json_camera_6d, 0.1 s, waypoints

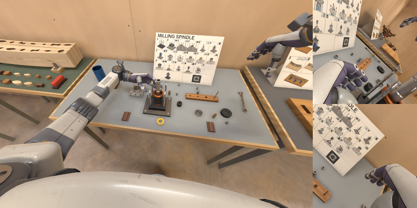R 411 -156 445, 0 61 79, -4 -79 61, 96, tips 15 -12 123, 21 106 124, 4 106 125, -13 107 122, -28 104 102. L -31 -97 639, 58 75 -32, -80 47 -36, 64, tips 15 -8 124, 21 -87 126, 4 -86 126, -13 -84 121, -27 -88 109. Camera 549, 0 -61 -79
{"right": {"position": [0.411, -0.156, 0.445], "rotation": [-0.999, 0.032, -0.026, -0.041, -0.789, 0.613], "gripper": 0.096, "thumb": [0.015, -0.012, 0.123], "index": [0.021, 0.106, 0.124], "middle": [0.004, 0.106, 0.125], "ring": [-0.013, 0.107, 0.122], "little": [-0.028, 0.104, 0.102]}, "left": {"position": [-0.031, -0.097, 0.639], "rotation": [0.122, -0.466, -0.876, -0.803, 0.472, -0.364], "gripper": 0.064, "thumb": [0.015, -0.008, 0.124], "index": [0.021, -0.087, 0.126], "middle": [0.004, -0.086, 0.126], "ring": [-0.013, -0.084, 0.121], "little": [-0.027, -0.088, 0.109]}}

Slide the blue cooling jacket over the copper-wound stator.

{"right": {"position": [0.411, -0.156, 0.445], "rotation": [-0.999, 0.033, -0.025, -0.041, -0.792, 0.609], "gripper": 0.096, "thumb": [0.015, -0.012, 0.123], "index": [0.021, 0.106, 0.124], "middle": [0.004, 0.106, 0.125], "ring": [-0.013, 0.107, 0.122], "little": [-0.028, 0.104, 0.102]}, "left": {"position": [-0.031, -0.097, 0.639], "rotation": [0.123, -0.467, -0.876, -0.803, 0.472, -0.364], "gripper": 0.093, "thumb": [0.015, 0.009, 0.124], "index": [0.023, -0.102, 0.125], "middle": [0.006, -0.102, 0.126], "ring": [-0.011, -0.044, 0.089], "little": [-0.022, -0.047, 0.094]}}
